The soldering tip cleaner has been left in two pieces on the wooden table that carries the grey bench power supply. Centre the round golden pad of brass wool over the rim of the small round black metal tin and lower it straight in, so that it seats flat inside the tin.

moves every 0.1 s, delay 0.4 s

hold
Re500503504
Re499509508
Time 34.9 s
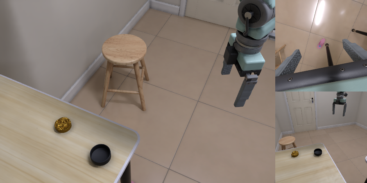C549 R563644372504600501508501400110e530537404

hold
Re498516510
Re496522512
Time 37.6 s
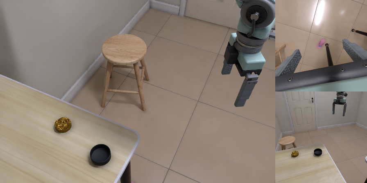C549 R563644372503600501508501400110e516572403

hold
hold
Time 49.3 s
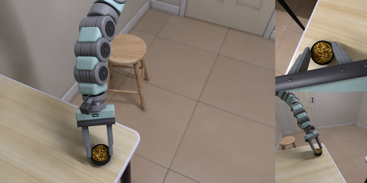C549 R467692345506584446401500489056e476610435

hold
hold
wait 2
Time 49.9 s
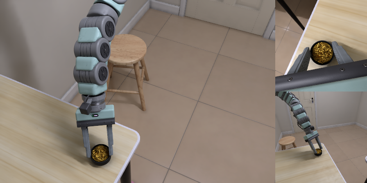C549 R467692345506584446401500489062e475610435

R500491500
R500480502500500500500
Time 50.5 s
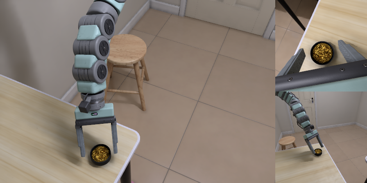C549 R466689346506584446401500488090e476609436

R498474517e503488517
R498487510e499499512
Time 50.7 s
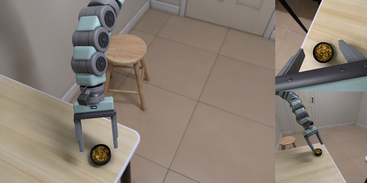C549 R466682347507584446401500488090e478605437

R500495503e499502505
hold
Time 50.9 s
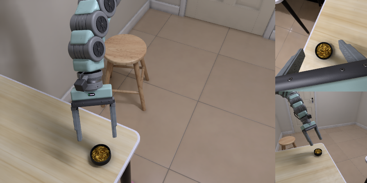C549 R466671351507584446401500488090e480599440

hold
hold
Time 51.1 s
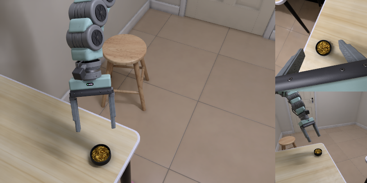C549 R466667354507584446401500488090e481596444

hold
hold
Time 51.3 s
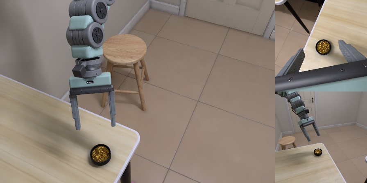C549 R466666354507584446401500488090e481596445

hold
hold
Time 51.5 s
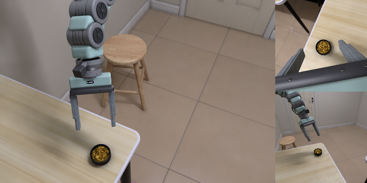C549 R466666354506584446401500488090e481596445

hold
hold
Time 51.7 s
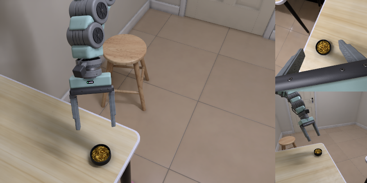C549 R466666354506584446401500488090e481596445

hold
hold
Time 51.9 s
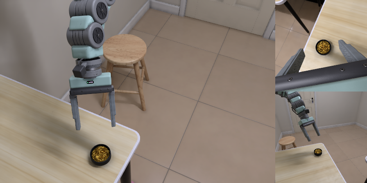C549 R466666354506584446401500488090e481596445

hold
hold
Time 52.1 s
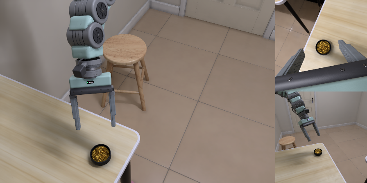C549 R466666354506584446401500488090e481596445

done
